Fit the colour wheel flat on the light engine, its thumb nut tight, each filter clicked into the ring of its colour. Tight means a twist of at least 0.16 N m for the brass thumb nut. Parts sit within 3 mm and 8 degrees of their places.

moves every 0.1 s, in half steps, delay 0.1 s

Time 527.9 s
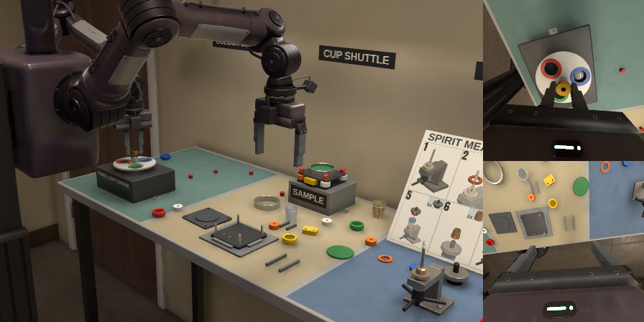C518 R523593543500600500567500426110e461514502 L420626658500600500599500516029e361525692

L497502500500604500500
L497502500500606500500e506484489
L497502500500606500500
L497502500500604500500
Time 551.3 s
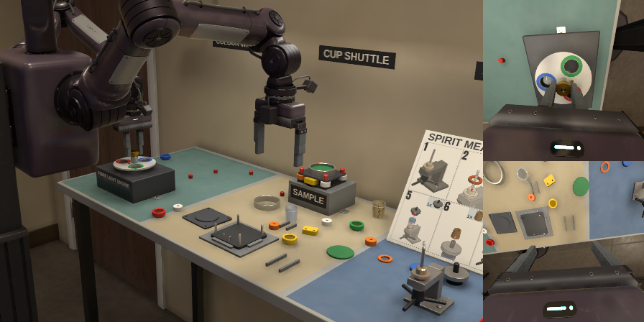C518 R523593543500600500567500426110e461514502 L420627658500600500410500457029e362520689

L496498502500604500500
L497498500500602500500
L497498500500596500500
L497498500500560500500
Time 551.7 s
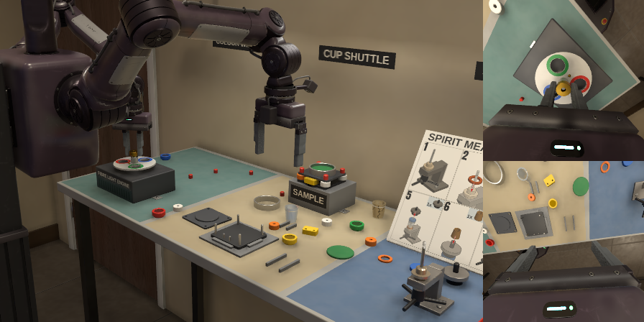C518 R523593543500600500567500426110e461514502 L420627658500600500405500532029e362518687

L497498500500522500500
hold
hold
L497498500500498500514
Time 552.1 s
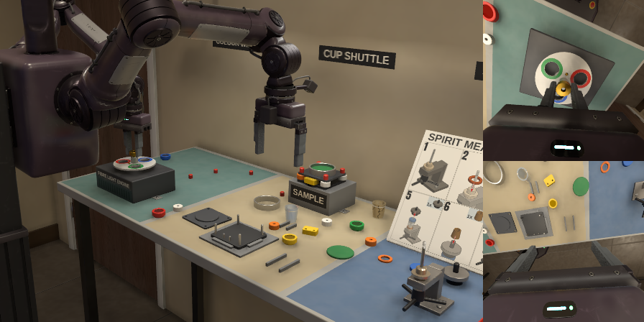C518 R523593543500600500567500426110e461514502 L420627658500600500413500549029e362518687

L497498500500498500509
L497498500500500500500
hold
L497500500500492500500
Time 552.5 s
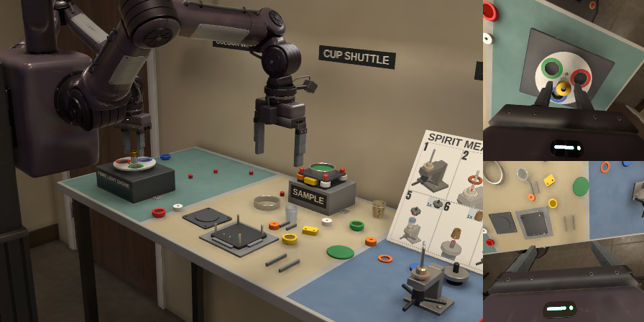C518 R523593543500600500567500426110e461514502 L420627658500600500413500549038e362518687

L497500500500456500500e504504501
L497500500500418500500
L497498500500402500500
L497498500500398500500
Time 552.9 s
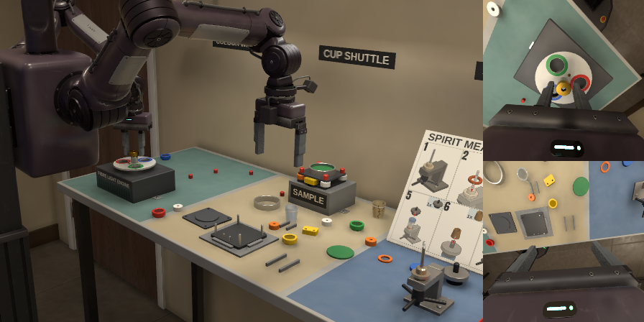C518 R523593543500600500567500426110e461514502 L420627658500600500400500499038e362520689

L496500499500396500500e501514508
L496500499500396500500
L498500499500396500500
L497500500501398498500
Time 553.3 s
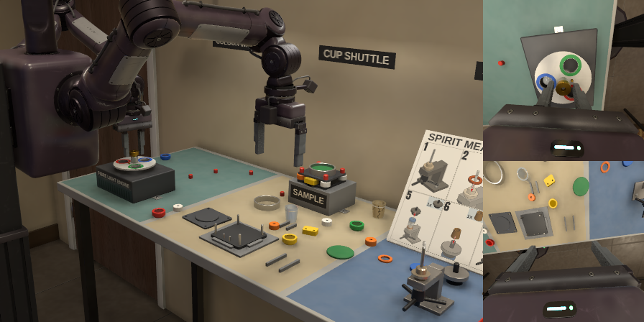C518 R523593543500600500567500426110e461514502 L420627658500600500430500429038e362524691

L497500500501398498500e502512507
L497498500500396500500
L497498500500396500500
L497500500500398500500
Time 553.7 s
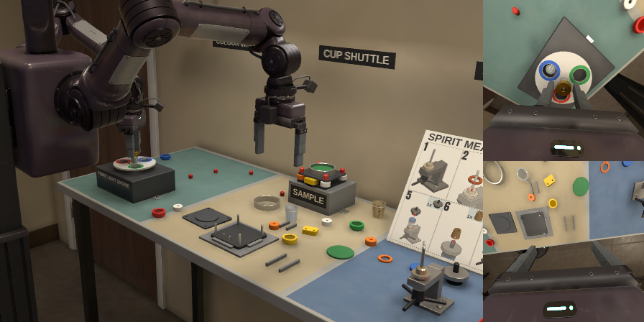C518 R523593543500600500567500426110e461514502 L420627658500600500501500400038e361527693

L498500499500398500500e504510505
L497498500500396500500
L497498500500396500500
L496500499500398500500e504512505
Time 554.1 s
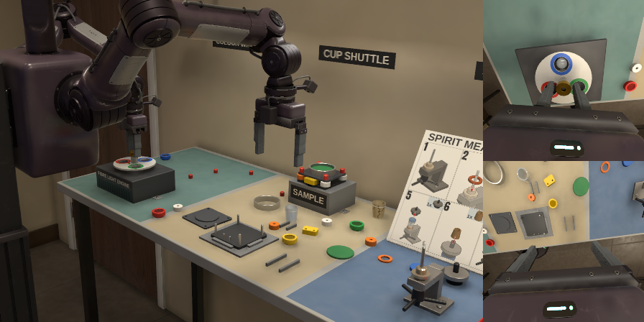C518 R523593543500600500567500426110e461514502 L420627658500600500578500437038e361530695

L498500499500398500500
L496500499500396500500
L497500500500396500500
L497500500500398500500e503508502
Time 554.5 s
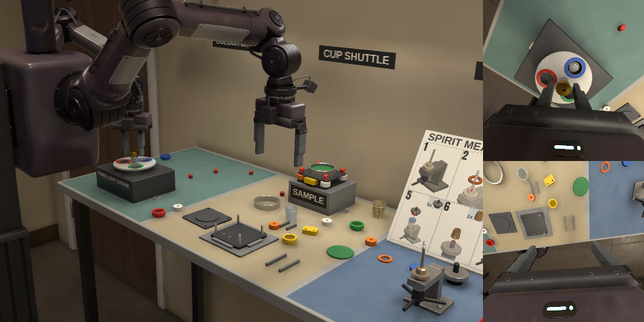C518 R523593543500600500567500426110e461514502 L420627658500600500599500510038e361533696

L497498500502398501500
L497498498502396501500e505492496
L498500499500396500500e504490495
L497498500500404500500
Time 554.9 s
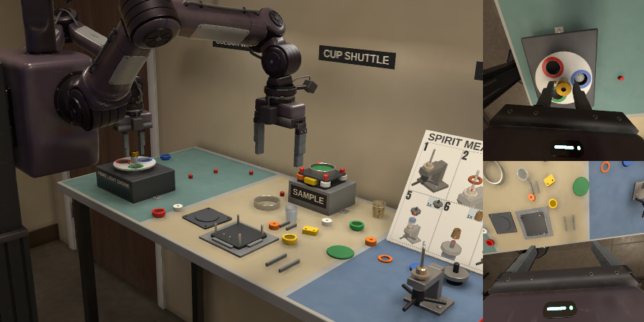C518 R523593543500600500567500426110e461514502 L420627658499600500570500571038e362532696

L496498499500440500500
hold
L497500500
hold
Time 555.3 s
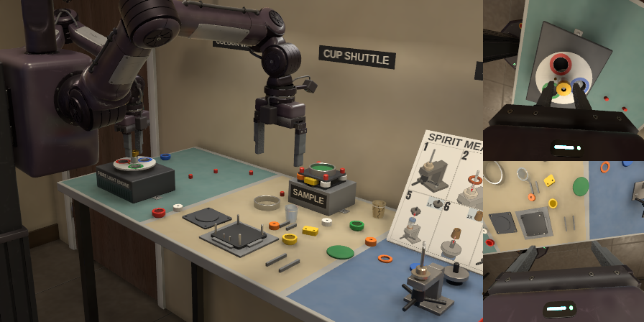C518 R523593543500600500567500426110e461514502 L420627658499600500549500587038e362533696

L497500500500500500463
hold
hold
hold
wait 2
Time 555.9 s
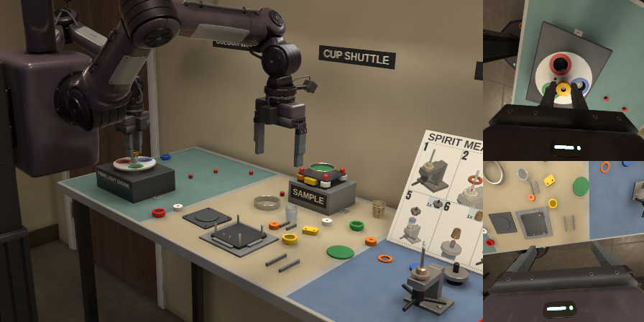C518 R523593543500600500567500426110e461514502 L420627658499600500549500587029e362534696

L497498500501508498500
L497498500501546498500e501490496
L497498500500588500500
L497498500500606500500
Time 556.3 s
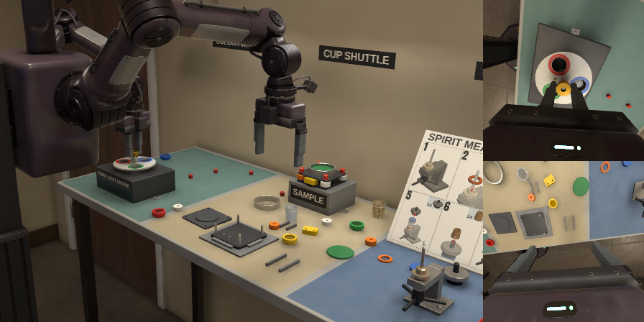C518 R523593543500600500567500426110e461514502 L420627658499600500569500573029e362532696

L497498500498610499500e502486491
L497498500500610500500
L497498500500610500500
L497498500500610500500e502484491
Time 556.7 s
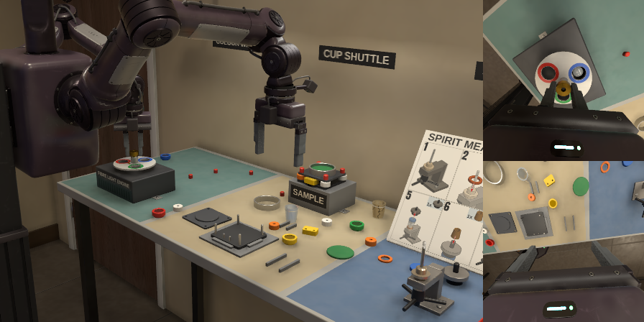C518 R523593543500600500567500426110e461514502 L420627658500600500600500498029e362529694

L497498500500610500500
L496498499500608500500
L496498499500608500500e503482490
L496498499500610500500
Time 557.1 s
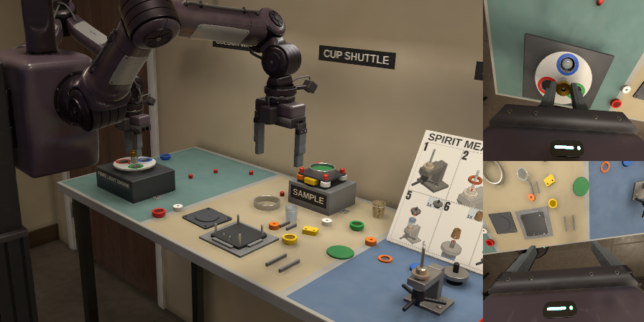C518 R523593543500600500567500426110e461514502 L420628658500600500566500425029e362526692

L496498499500610500500
L496498499500610500500e507486488
L496498499500610500500
L496498499500610500500e505482486
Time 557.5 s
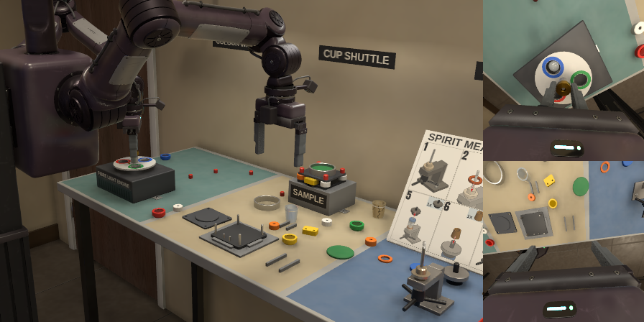C518 R523593543500600500567500426110e461514502 L420628658501600500489500401029e362522690

L497498500500610500500
L497498500500610500500e505496496
L497498500500610500500e504504501
L497498500500610500500
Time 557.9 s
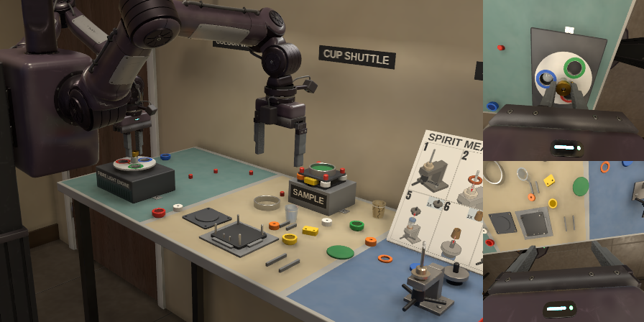C518 R523593543500600500567500426110e461514502 L420628658500600500419500441029e362521689

L497498500500610500500
L497498500500610500500e504504501
L497498500500602500500
L497498500500564500500
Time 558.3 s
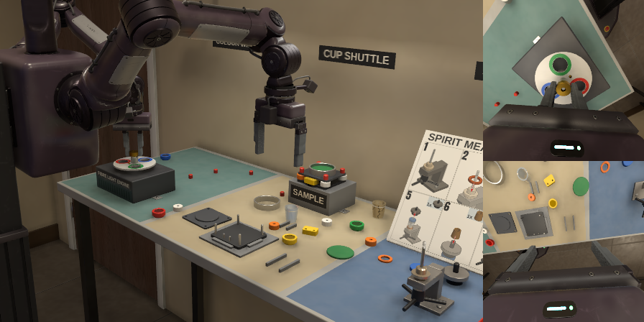C518 R523593543500600500567500426110e461514502 L420628658500600500402500519029e362520689

L497498500500524500500
hold
hold
L496498499500504500525
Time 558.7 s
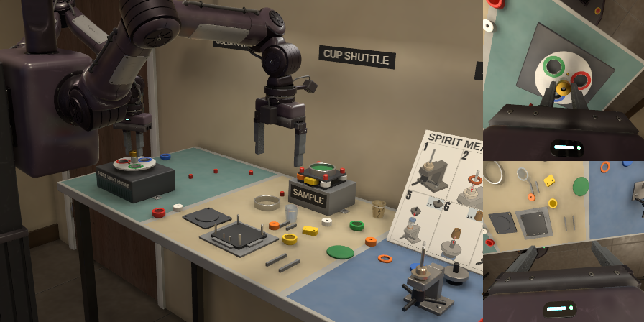C518 R523593543500600500567500426110e461514502 L420628658500600500407500536029e362520689

hold
hold
hold
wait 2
L498498499
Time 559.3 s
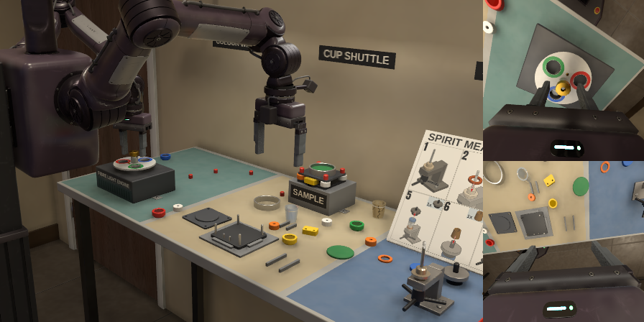C518 R523593543500600500567500426110e461514502 L420627658500600500407500537054e362520688

L498488499
L498474503500498500500
L499466522500488500500
L501468543500476500500
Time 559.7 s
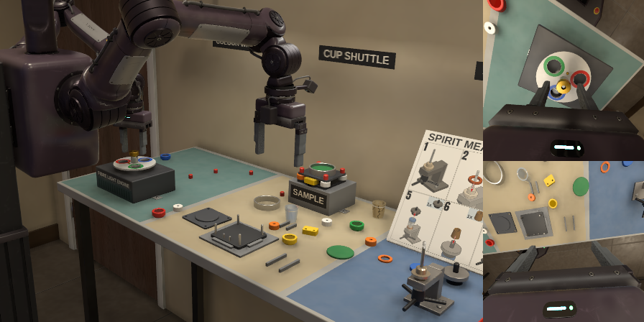C518 R524593543500600500567500426110e461514502 L420624659500600499407500536054e359518688

L506486569500464500500
L510506590500454500500
L510518597501450498500e492540527
L510522597501450498500e497544528
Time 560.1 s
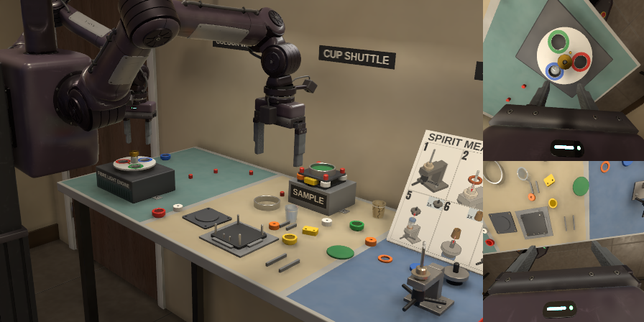C518 R523593543500600500567500426110e461514502 L422622675500600499400500507054e355523692

L508524596500452500500e502546524
L508524596502452501500e508546523
L508524593503450500500
L510526594501450498500
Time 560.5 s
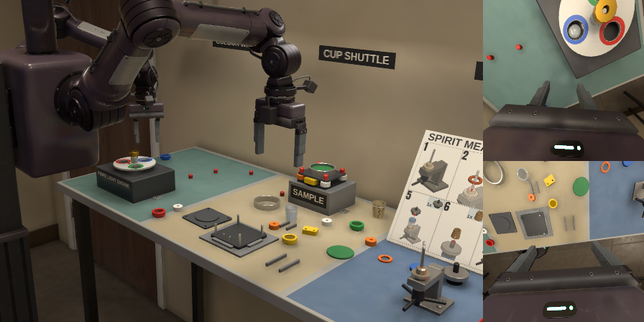C518 R523593543500600500567500426110e461514502 L425628696500600499405499470054e356532697

L508526596500450500500
L510524594500450500500
L511524593503452500500e533540509
L509526592503456500500e537544507
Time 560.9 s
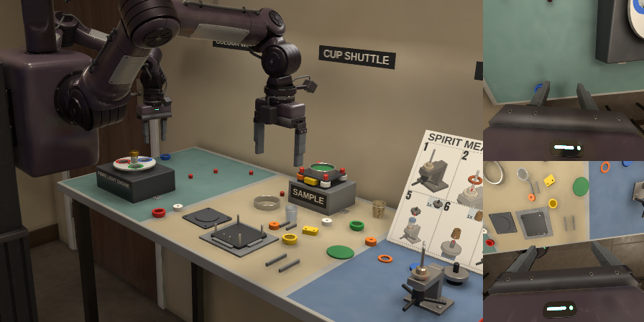C518 R523593544500600500567500426110e461514502 L428633717500600499423499436054e361539698

L507528578501468498500
L506526562501484498500
L503524537
L499520514
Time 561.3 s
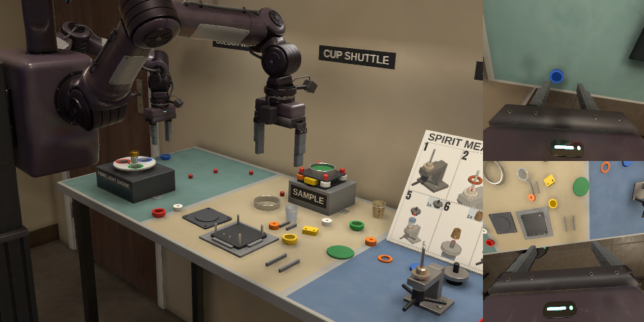C518 R523593544500600500567500426110e461514501 L431640733500600499437500422054e368546699

L500512503
hold
L498498499500498500500
hold
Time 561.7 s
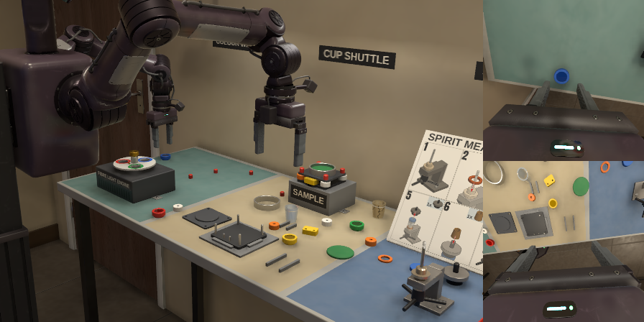C518 R523593543500600500567500426110e461514501 L431642734500600500437500422054e369547699

hold
L500510500
L506524499
L506538499e516536502
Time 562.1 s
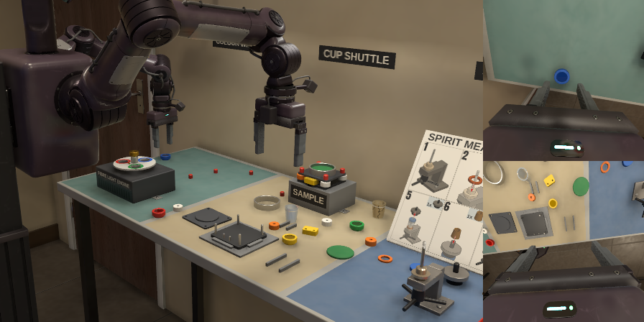C518 R523593543500600500567500426110e461514502 L432643734500600500438500422054e371548698

L506546499
L500540500
L498526499
L496514499
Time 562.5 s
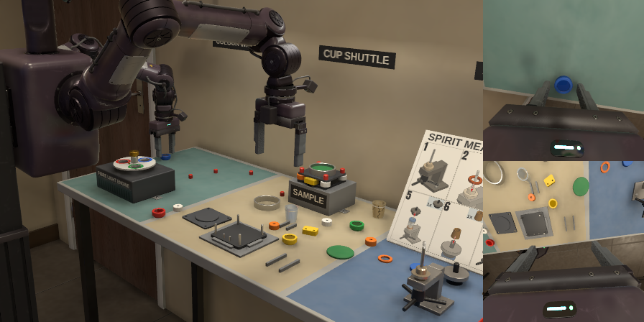C518 R524593544500600500567500426110e461514501 L433652734500600499437499422054e373554699

hold
hold
hold
L498498499500500500460
L497498498500500500460
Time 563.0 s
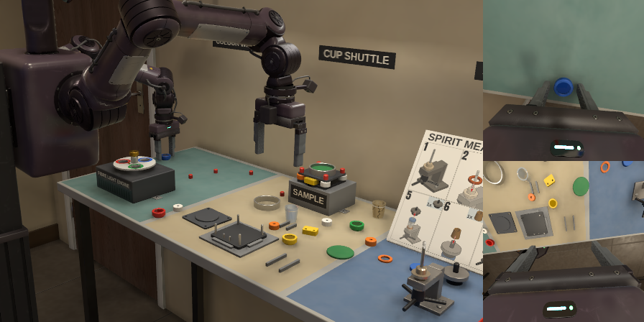C518 R523593543500600500567500426110e461514501 L433654734500600500438500422054e373555699

L496498499501500498460
hold
hold
L498498499500500500460
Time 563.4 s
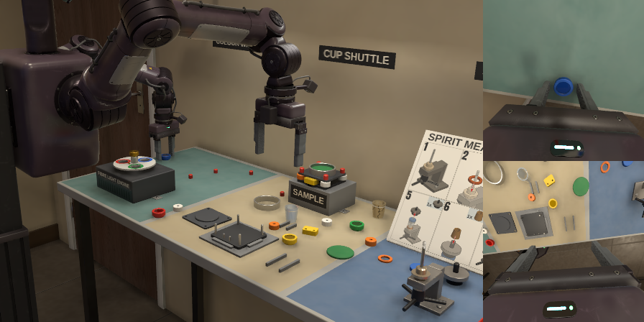C518 R523593543500600500567500426110e461514501 L433653734500600500438500422040e372554699

L498500499500500500490
L498500499500500500490
L497496498500500500490
L497486498
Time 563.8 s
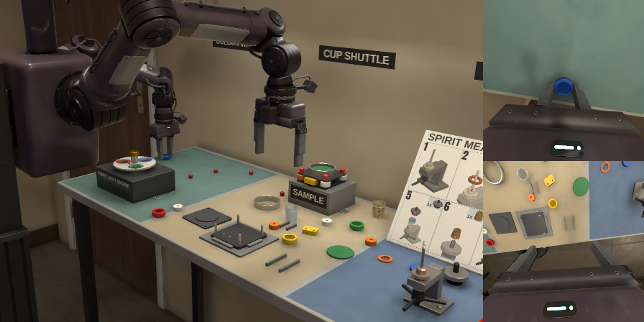C518 R523593543500600500567500426110e461514501 L433653734500600500438500422037e372554699

L497470500
L497452500
L497442498
L497450498
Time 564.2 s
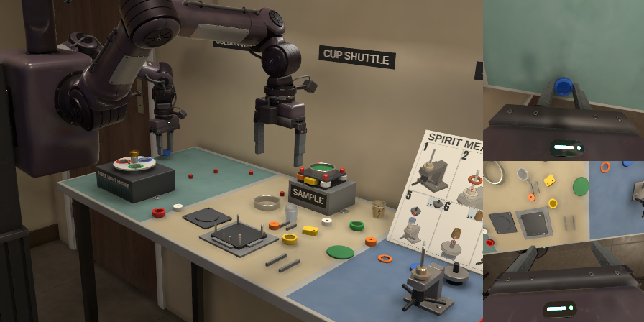C518 R523593544500600500567500426110e461514501 L433646734501600500438501422037e370550699

L497466498
L497484500
hold
hold
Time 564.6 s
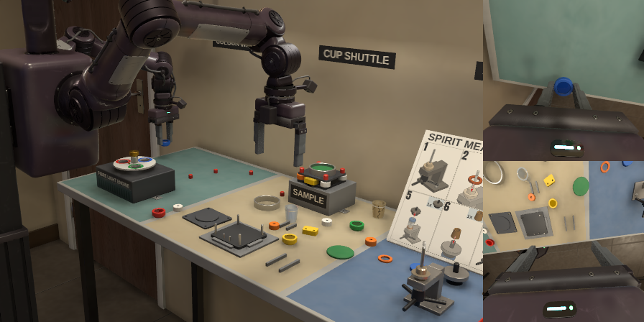C518 R523593543500600500567500426110e461514502 L433640734500600500438500422037e370547699

L497498498
L497498498
hold
hold
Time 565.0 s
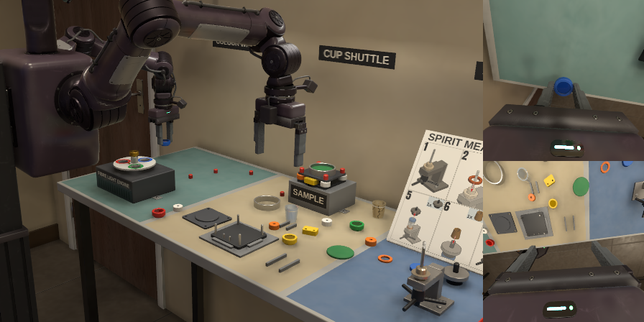C518 R523593543500600500567500426110e461514501 L433640734500600500438500422037e370547699

L496496485500492500500
L495490469500482500500
L493482445500468500500
L492478424500456500500
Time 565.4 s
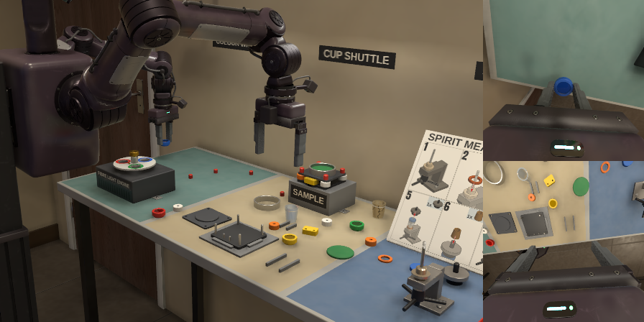C518 R523593544500600500567500426110e461514501 L432638727500600500449500414037e366546699

L490474410500446500500e470486503
L490470400498440499500e476480499
L492470397498436499500e481474496
L490472396497436500500e490472493
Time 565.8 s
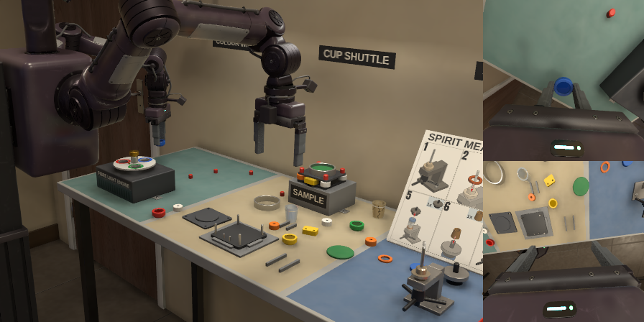C518 R523593543500600500567500426110e461514502 L431633709501600501484501401037e359542700

L489472397499436502500e500468490
L489470397499436502500e505464486
L490470396497438500500e511466486
L491472398498438499500e514468485
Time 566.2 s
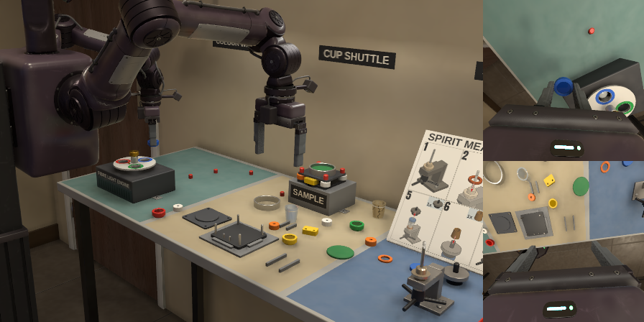C518 R523593543500600500567500426110e461514502 L428626684500600500537500407037e358535697

L492474410500444500500e518468483
L492478424499452502500e520480487
L495484446497466500500e515490494
L495490466498478499500e510488493
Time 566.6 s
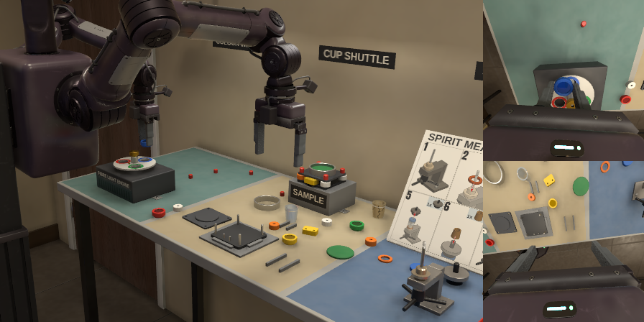C518 R523593543500600500567500426110e461514502 L427621668500600500566500424037e361530695

L495496484500488500500e508488493
L496498495
hold
hold
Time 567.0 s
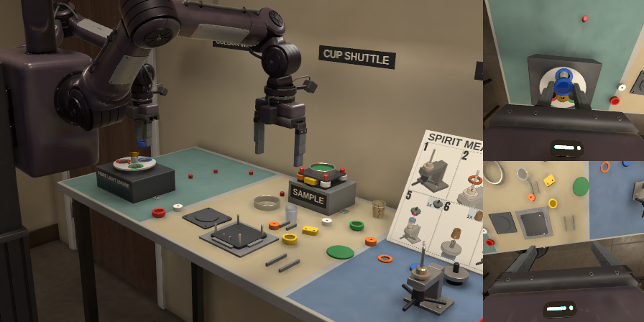C518 R523593543500600500567500426110e461514502 L427620665500600500571500430037e362528694

L497514500
L497530498
L497542498
L497544500
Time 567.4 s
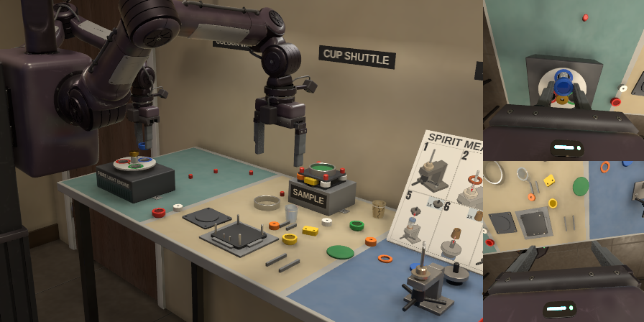C518 R523593543500600500567500426110e461514502 L427626665500600500571501430037e364531695

L497536500
L497524500
L497516500
L496514499
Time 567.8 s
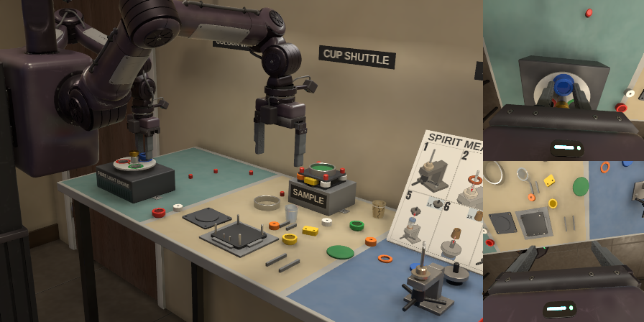C518 R523593543500600500567500426110e461514502 L427632665500600500571500430037e366534696

L497508500
L497506500
L497502500
L497498500
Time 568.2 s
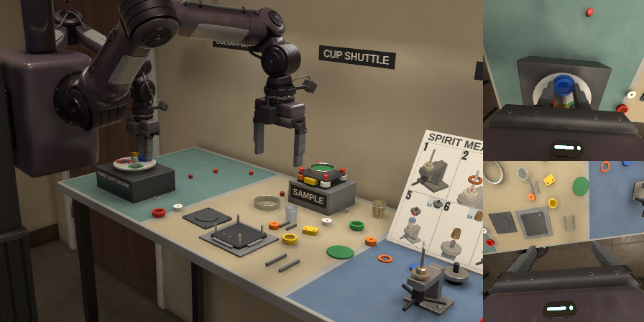C518 R523593543500600500567500426110e461514502 L427633665500600500571500430037e366534696

L497496500
hold
hold
hold
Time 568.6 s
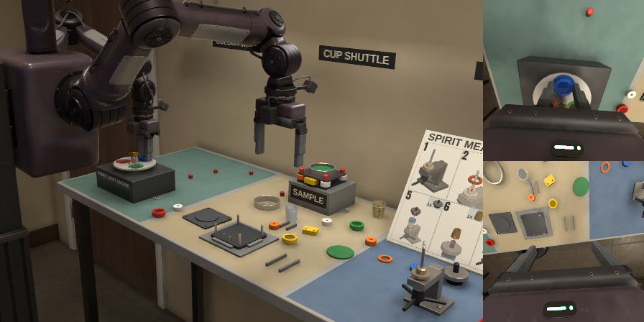C518 R523593543500600500567500426110e461514502 L427633665500600500571500430037e366534696

L497498500500500500518
hold
hold
hold
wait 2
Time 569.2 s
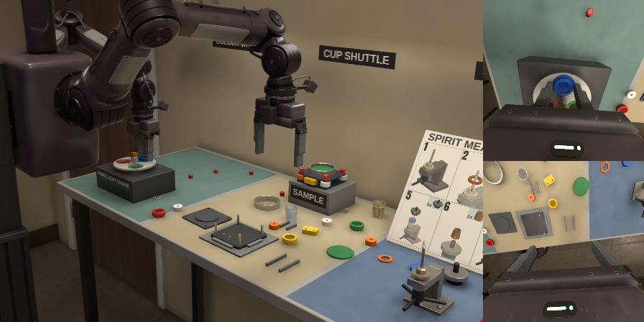C518 R523593543500600500567500426110e461514502 L427633665500600500571500430055e366534696

L498496499
L498484499
L499470502
L504454511500496500500e489474492
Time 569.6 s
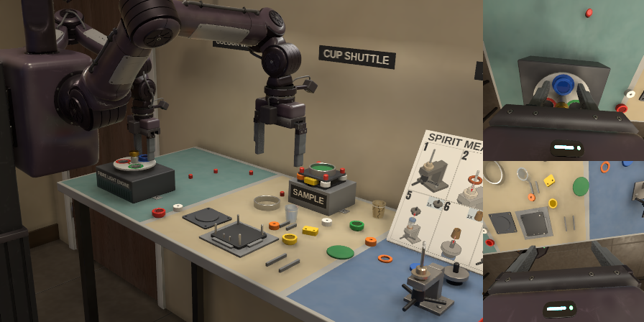C518 R523593543500600500567500426110e461514502 L427630665500600500571500430055e365533695

L515446524500492500500
L529456539500484500500
L535476546500478500500
L530488540500480500500
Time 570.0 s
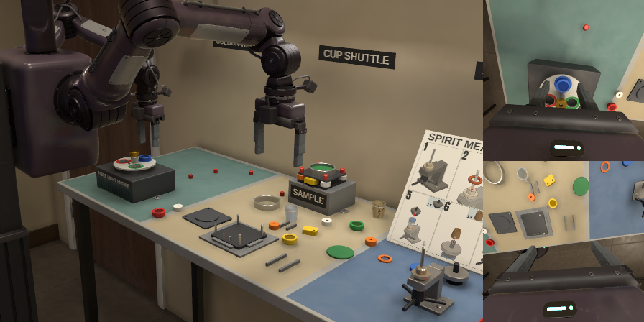C518 R523593543500600500567500426110e461514502 L432621671500600500577500436055e365529693

L520494527500486500500
L508496513500492500500
hold
hold
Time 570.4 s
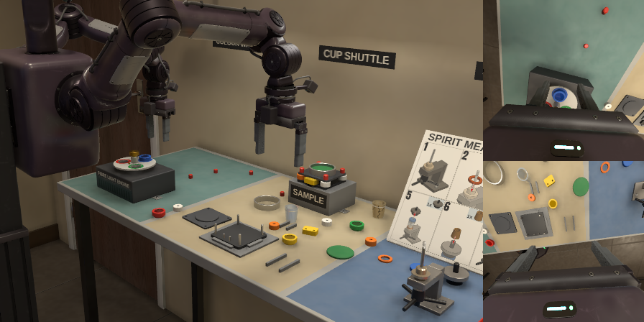C518 R524593543500600500567500426110e461514502 L436620676499600500583501444055e367529693

hold
hold
B503496493
L497500500 B509488482
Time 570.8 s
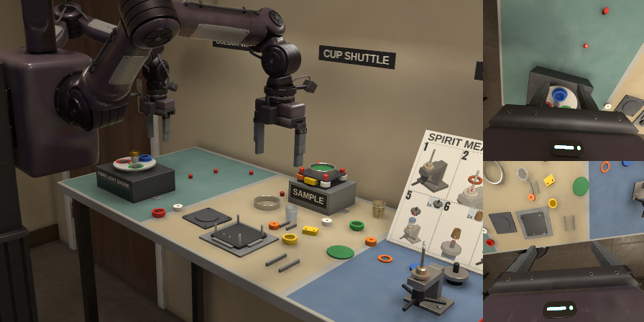C518 R523593543500600500567500426110e461514501 L436619676500600500583500444055e368529693

B515479469
B521470458
B526463447
B529457438
